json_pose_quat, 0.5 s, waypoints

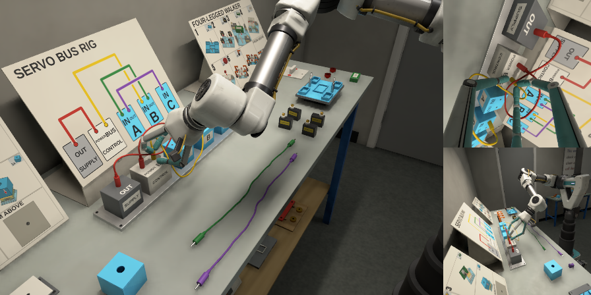R 701 120 99, 70 -12 -70, 69 -12 71, 15, tips 0 -28 200, 5 3 195, -8 3 196. Base. Camera 215 674 610, 39 -72 -57, -88 -47 -1
{"arm": {"position": [0.701, 0.120, 0.099], "rotation": [0.296, 0.706, 0.593, 0.248], "gripper": 0.015, "thumb": [0.000, -0.028, 0.200], "index": [0.005, 0.003, 0.195], "middle": [-0.008, 0.003, 0.196]}, "base": [0.000, 0.000, 0.000]}

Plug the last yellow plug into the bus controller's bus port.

{"arm": {"position": [0.695, 0.120, 0.106], "rotation": [0.296, 0.707, 0.593, 0.248], "gripper": 0.040, "thumb": [0.000, -0.020, 0.199], "index": [0.025, 0.015, 0.201], "middle": [-0.026, 0.016, 0.202]}}
